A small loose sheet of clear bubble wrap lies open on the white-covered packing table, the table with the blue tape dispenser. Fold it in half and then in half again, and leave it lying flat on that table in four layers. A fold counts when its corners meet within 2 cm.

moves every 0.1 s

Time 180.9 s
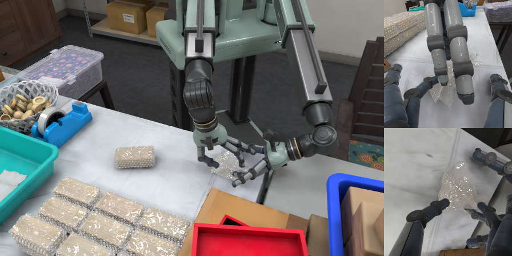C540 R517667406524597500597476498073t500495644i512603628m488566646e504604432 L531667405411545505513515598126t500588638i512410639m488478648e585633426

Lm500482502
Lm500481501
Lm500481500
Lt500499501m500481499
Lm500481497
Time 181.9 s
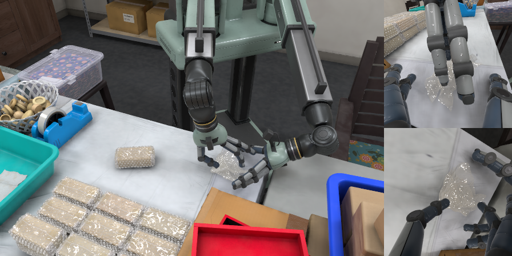C540 R518667406524597500597476498073t500495644i512603628m488566646e504604432 L531667405411545505513515598126t500587639i512410639m488428646e585633426

R501496500 L502496501m500493498
R500490500 L505491502m500494498
R498484500 L508486502m500494498
R495479500 L510483503
R489476501500500503500 L510482503
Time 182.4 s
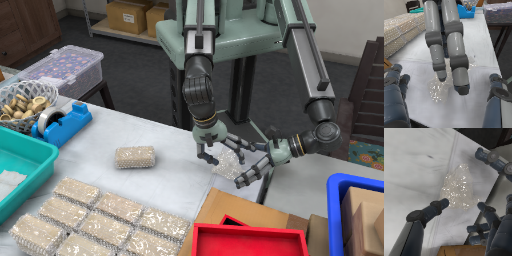C540 R517663406524597500597476498074t500494644i512603628m488566646e504601432 L532664405411545505513515598126t500587639i512410639m488418643e587630427

R482474501500500505500 L510481503
R481477501500501506500 L510482503
R486484501 L510482503
L508485503
R498497500500500501500 L505490502
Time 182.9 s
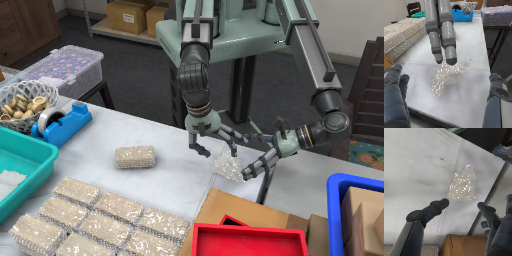C540 R511655407518598499598482497074t500494644i512603628m488566646e501595432 L536657407411545505513515598126t500587639i512410639m488417643e590624428

L503495501
hold
hold
hold
R494488501t500484502i500476515m500478500 L508487502t500488506i500516508m500509504
